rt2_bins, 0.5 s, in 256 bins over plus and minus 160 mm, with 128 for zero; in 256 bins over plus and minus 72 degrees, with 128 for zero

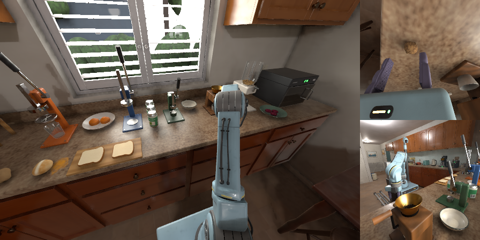R 570 -333 76, 0 0 -100, 80 60 0, 55. Camera 24 158 569, 77 -24 -59, -30 -95 0

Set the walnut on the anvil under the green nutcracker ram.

0 129 125 126 128 128 128 64
